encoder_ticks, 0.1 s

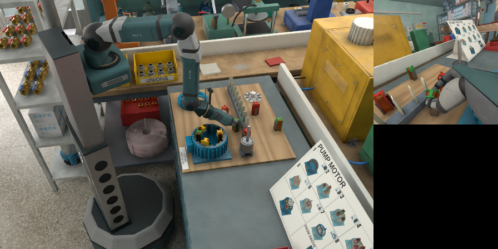R joints 41 73 109 -62 63, 508 -341 78, 77 4 -63, 6 -100 1, 9, tips 15 29 124, 16 60 125, 7 45 63. Torso joints 859. Base. Camera -249 -1209 1113, 36 64 -68, 85 -52 -4
2515,2884,3283,1344,2770,9,15,29,124,16,60,125,7,45,63,859,0,0,2048

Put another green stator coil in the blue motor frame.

2514,2869,3296,1346,2770,0,19,63,110,22,28,109,7,45,63,859,0,0,2048
